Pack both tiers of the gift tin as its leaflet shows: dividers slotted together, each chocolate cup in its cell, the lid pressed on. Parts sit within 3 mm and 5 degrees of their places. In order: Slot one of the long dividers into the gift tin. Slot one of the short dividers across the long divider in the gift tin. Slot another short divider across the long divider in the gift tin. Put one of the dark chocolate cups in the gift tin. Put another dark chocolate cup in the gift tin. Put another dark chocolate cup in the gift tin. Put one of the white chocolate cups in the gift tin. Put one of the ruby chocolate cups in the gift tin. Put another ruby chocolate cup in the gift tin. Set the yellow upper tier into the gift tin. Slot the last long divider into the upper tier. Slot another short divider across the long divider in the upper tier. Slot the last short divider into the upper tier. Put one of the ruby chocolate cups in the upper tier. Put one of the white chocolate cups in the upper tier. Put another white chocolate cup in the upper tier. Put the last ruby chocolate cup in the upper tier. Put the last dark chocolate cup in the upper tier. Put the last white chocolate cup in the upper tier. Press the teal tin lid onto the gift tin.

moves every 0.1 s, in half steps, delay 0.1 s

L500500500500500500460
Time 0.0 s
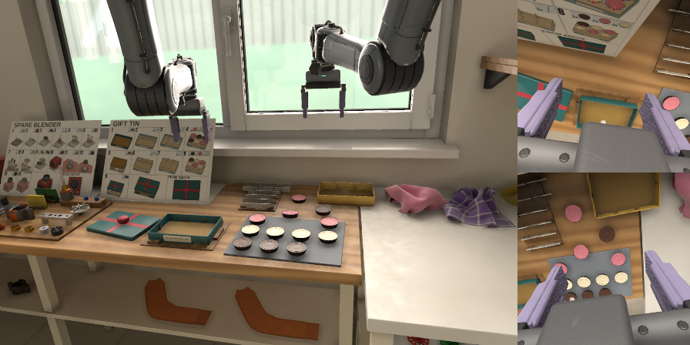C519 R544554507500600499597500477094e560516420 L442571524500600500597500476094e444522434

R508502490 L504500495503500499460
R518504477503500499500 L510498485507500498460
R539508451504500500500 L523500468512500496500
R561510423507500498500 L533502455519500495460
R578512406508500497500 L532502457519500497460
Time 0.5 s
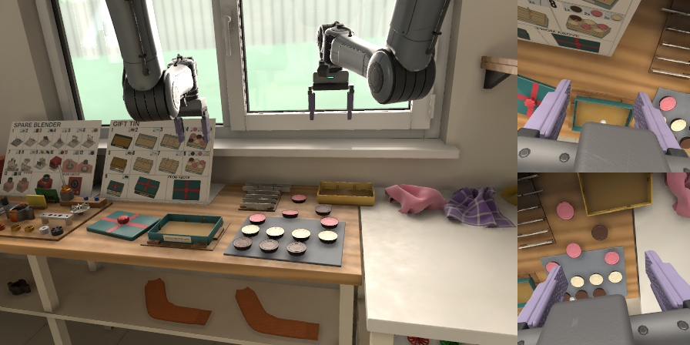C519 R550555500500600502597500477094e563519414 L445570519502600508597500477068e446524428

R586512403510500497500 L521502468514500497465
R591510405510500497500 L510500485510500497500
R597512403510500497500
R594512404510500497500
R584510408508500497500
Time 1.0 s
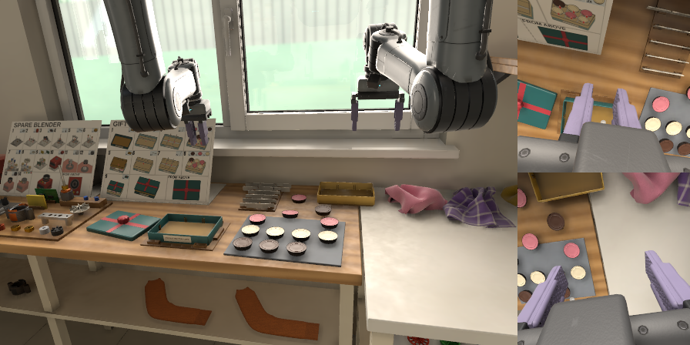C519 R573558475502599510597500477094e570526382 L449571513504598517597500477026e449526414

R566508425505500498500
R543506450505500498500
R521504474
R508502490
hold
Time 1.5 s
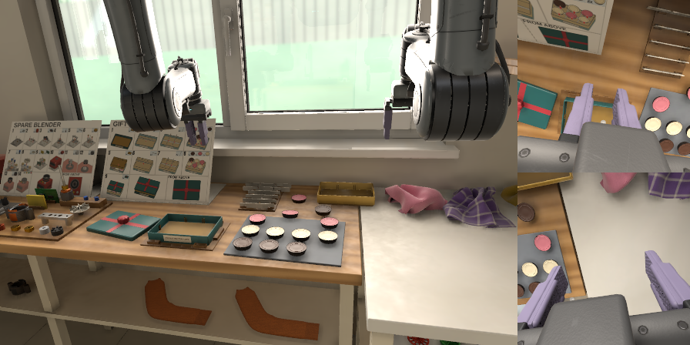C519 R588560458504599516597500478094e563524363 L449571513504598517597500476026e449526414

hold
hold
B503498500
B512491500
B524483500
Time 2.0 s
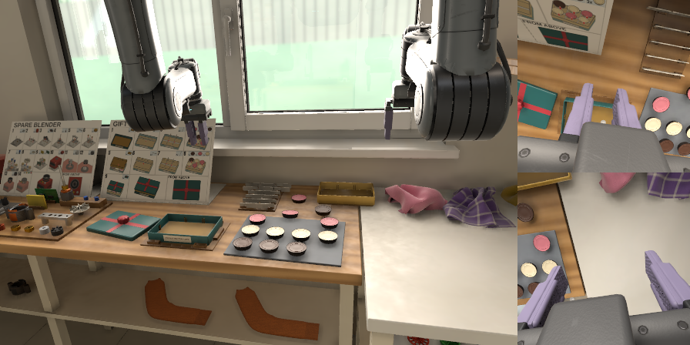C519 R589560458504599516597500477094e563524363 L450571513504599517597500476026e449526415

B535475500
B542470500
B547467501
B548466501
B546467500
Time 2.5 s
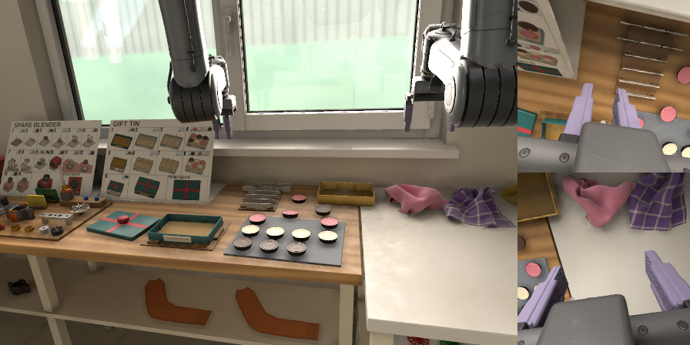C519 R609560476504599516597499477094e581524379 L469571531504598517597500477026e467526430

B541471500
B534476500
B524483500
B511492500
hold
